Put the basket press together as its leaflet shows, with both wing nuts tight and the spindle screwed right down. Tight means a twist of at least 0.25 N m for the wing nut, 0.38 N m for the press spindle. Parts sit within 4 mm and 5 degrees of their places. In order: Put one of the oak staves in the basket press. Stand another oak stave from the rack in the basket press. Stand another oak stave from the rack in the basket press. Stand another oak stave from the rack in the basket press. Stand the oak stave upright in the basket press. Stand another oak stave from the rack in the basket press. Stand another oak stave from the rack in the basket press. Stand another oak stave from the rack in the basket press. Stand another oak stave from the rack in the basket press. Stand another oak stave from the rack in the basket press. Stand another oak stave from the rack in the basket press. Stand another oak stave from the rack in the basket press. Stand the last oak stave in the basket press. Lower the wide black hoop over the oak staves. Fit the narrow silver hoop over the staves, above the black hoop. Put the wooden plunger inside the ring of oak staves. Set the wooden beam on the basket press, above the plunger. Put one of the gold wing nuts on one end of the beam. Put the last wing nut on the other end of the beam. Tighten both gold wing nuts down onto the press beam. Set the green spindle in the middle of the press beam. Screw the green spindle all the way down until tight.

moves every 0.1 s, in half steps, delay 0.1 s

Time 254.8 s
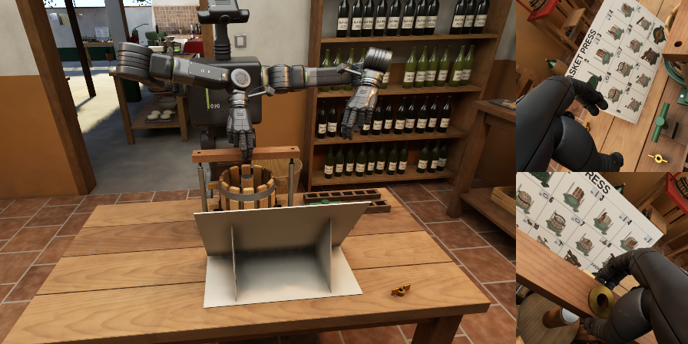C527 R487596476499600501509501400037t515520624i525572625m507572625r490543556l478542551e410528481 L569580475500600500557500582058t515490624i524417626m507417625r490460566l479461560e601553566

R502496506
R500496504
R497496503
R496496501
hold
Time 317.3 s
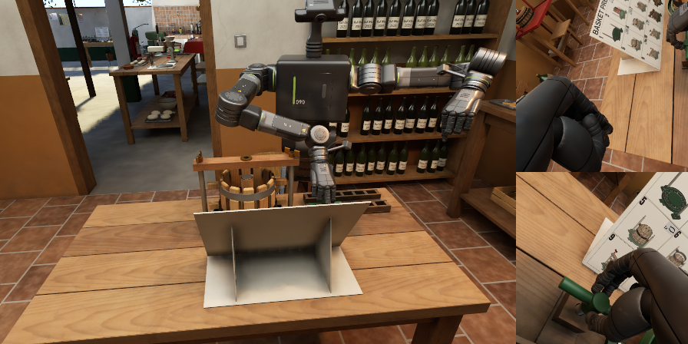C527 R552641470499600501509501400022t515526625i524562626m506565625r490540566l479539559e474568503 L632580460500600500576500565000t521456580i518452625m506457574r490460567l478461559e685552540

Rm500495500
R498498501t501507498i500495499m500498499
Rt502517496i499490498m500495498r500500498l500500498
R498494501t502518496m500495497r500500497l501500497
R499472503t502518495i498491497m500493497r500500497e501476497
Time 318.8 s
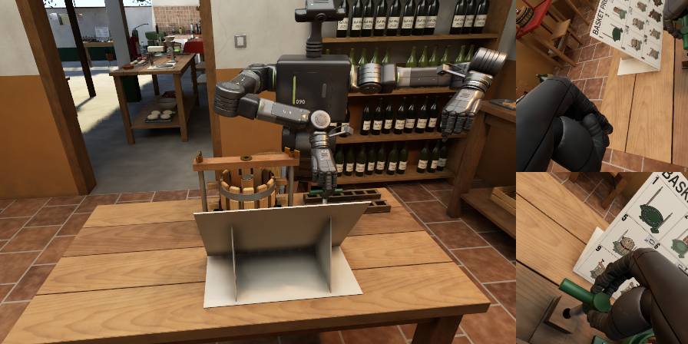C527 R552627470499600501509501400018t515529624i524560626m506562625r490541557l478541551e471559504 L632580460500600500576500565000t521456580i518452625m506457574r490460567l478461559e685552541

R457422472500494500500e459444516
R449412474500486500500r500502499e449444524
R445408479500480500500e439448532
R440410483500478500500e433454539
R434410485498476501500e433456543
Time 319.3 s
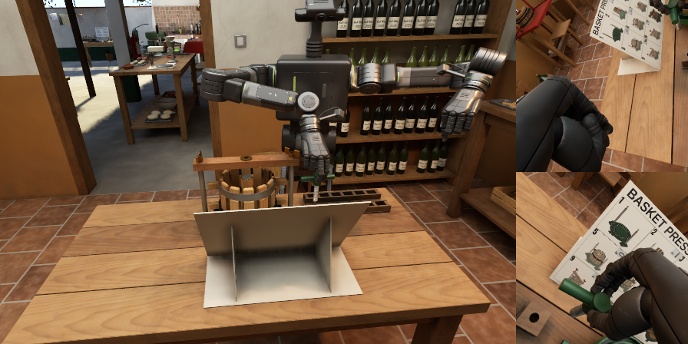C527 R540607463499600501520501402018t515529624i524560626m506562625r490543556l478542551e457545510 L632580460500600500576500565000t521456580i518452625m506457574r490460567l478461559e685552540

R432410490500476500500e437462548 L499496503
R429410495499476498500e438468552
R427418500499476498500e441478553
R424426508500476500500e441484557
R420428516500478500500
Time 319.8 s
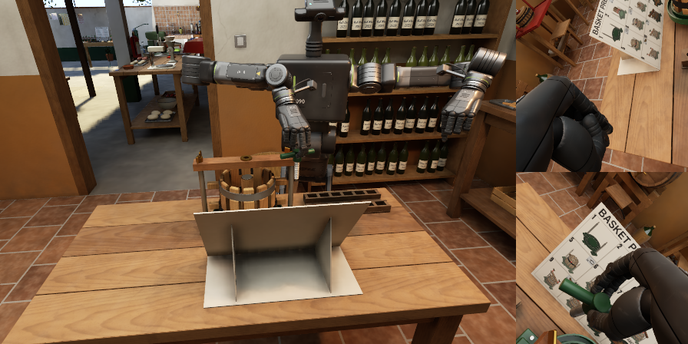C527 R522586461500600500540500408018t515529624i524560626m506562625r490543556l478542551e441538524 L632580460500600500576500565000t521456580i518452625m506457574r490460567l478461559e685552541

R416436526500480500500
R414442533500482500500
R411452541500488500500
R414466544e453504572
R425482540
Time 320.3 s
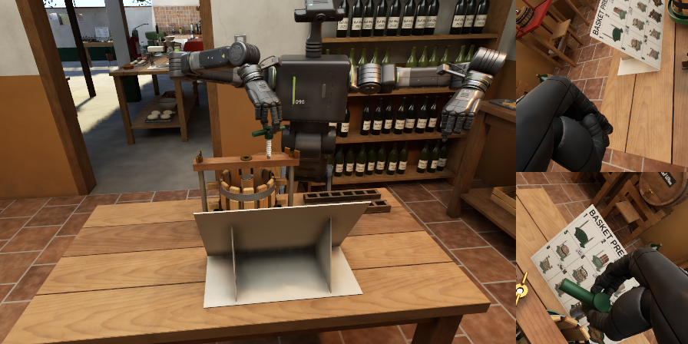C527 R501571469500600499553499415018t515529624i524560626m506562625r490543556l478542551e427539541 L632580460500600500576500565000t521456580i518452625m506457574r490460567l478461559e685552541

R440496534
R452514527
R465524520
R480518510
hold
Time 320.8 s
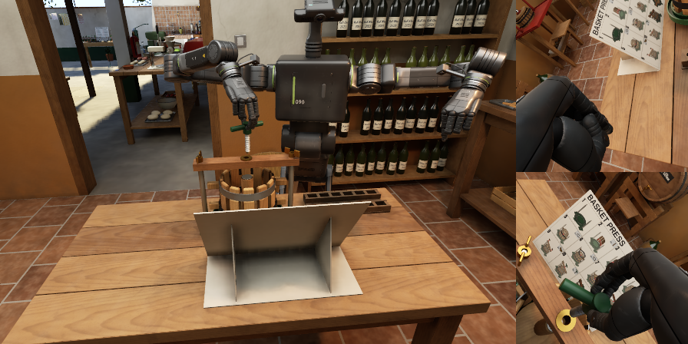C527 R488574476500600499553499415018t515529624i524560626m506562625r490543556l478542551e421543552 L632580460500600500576500565000t521456580i518452625m506457574r490460567l478461559e685552541

hold
hold
hold
hold
R497502503
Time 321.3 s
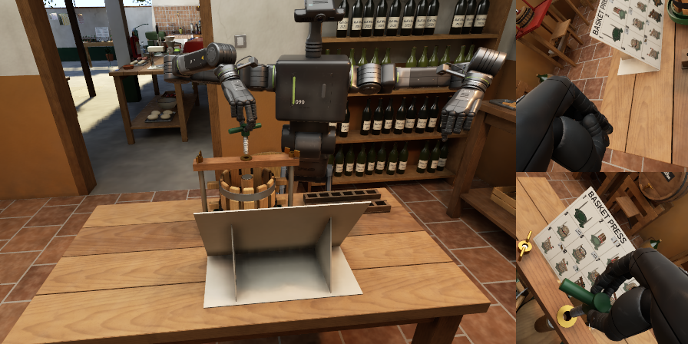C527 R487574476500600500553500415018t515529624i524560626m506562625r490543556l478542551e421543552 L632580460500600500576500565000t521456580i518452625m506457574r490460567l478461559e685552541

R495508504
R495510504
R497510503
R497508503
R497508503
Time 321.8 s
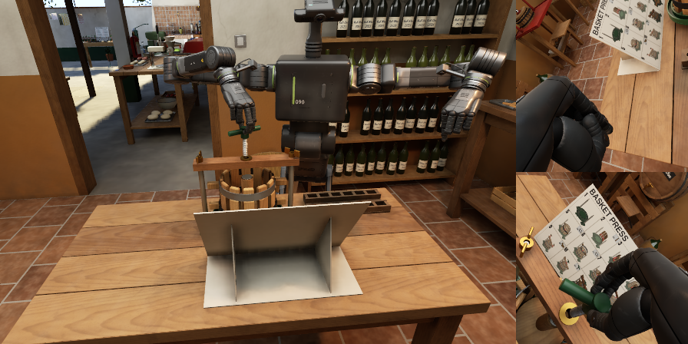C527 R487577476500600500553500415018t515529624i524560626m506562625r490543556l478542551e421544553 L632580460500600500576500565000t521456580i518452625m506457574r490460567l478461559e685552541

R497508503
R499510503
hold
R496504501502504499500
R496504500502524499500
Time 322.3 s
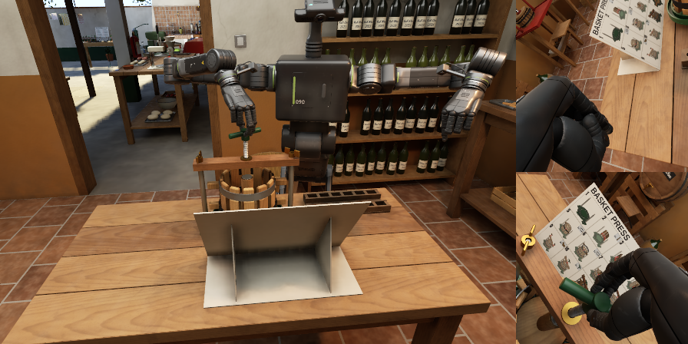C527 R487578477500600499552499415017t515529624i524561626m506563625r490543556l478542551e420545553 L632580460500600500576500565000t521456580i518452625m506457574r490460567l478461559e685552541

R496504500502544499500
R496504500500556500500e508478493
R496502500500556500500
R494496500501538502500
R494488500
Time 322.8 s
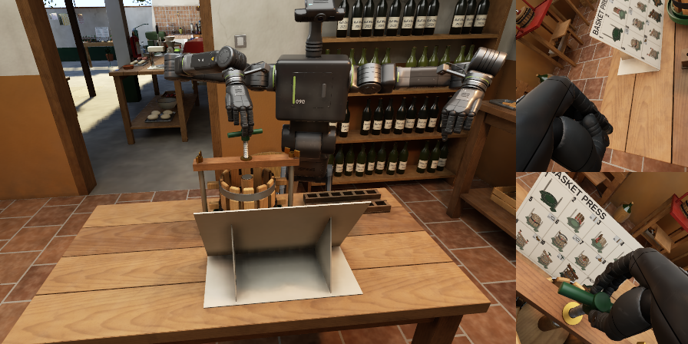C527 R487578477501600500515500401017t513530624i524561626m506563625r490543556l478542551e422541551 L632580460500600500576500565000t521456580i518452625m506457574r490460567l478461559e685552541

Rt506523492i497485494
R494488500
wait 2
R494490500t504518495i498489496m499491497
R494492502t501506499i499496499m500497499
Rt500499500i500501500m500501500
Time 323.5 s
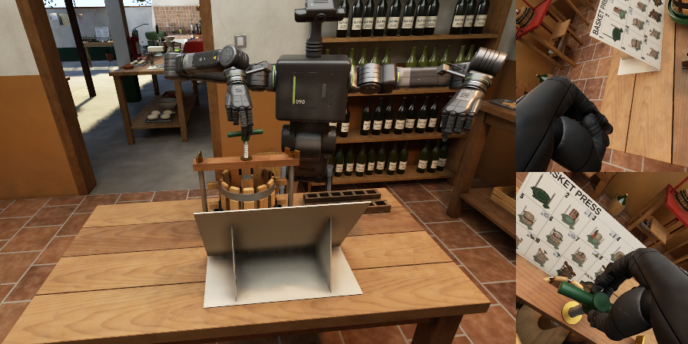C527 R487578476500600501514501401018t514529625i524561626m506563626r490543556l478542551e422541551 L632580460500600500576500565000t521456580i518452625m506457574r490460567l478461559e685552541

R494490502499498498500t500499500i500501500m500501500
R495478504493490498500t500498500i499501500m500501500
R498468505487480499500t500498499i499501499m500502499
R497466510481474496500t500495499i499506499m500505499r500499501l500499501
R497470514481474495500t501491500i500512499m500510500r500499502
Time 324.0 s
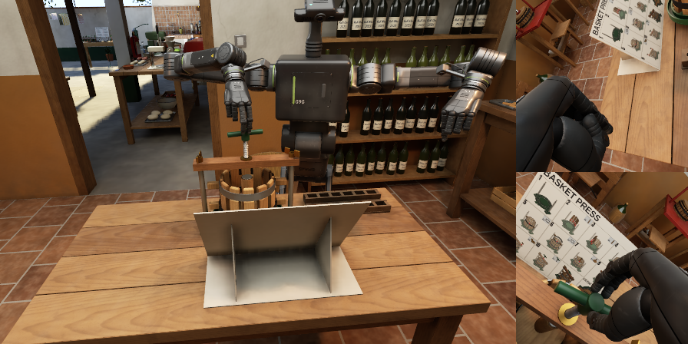C527 R487573477501600494523494403024t514526624i524564626m506566625r490543556l478542551e420542555 L632580460500600500576500565000t521456580i518452625m506457574r490460567l478461559e685552541

R496472519483474494500t501489500i500514500m500512500r500498506l501498505
R497474520483472494500i500509500m500508500r500499504l501499504
R499480524483472494500t500496500r500499507l501498504
R499486526484472493500r500499505l500500504
R501500525486474492500r500499503
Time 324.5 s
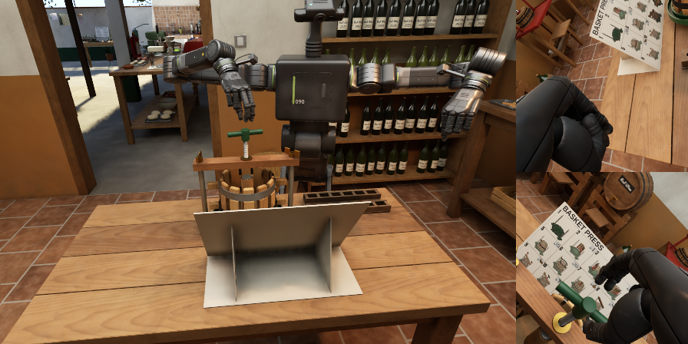C527 R487567482509597480545478414049t515515624i524579625m506578625r490541563l479539556e416547567 L632580460500600500576500565000t521456580i518452625m506457574r490460567l478461559e685552541

R499510520488478492500r500500501l500500502
R498512511492486495500r500500501
hold
hold
hold
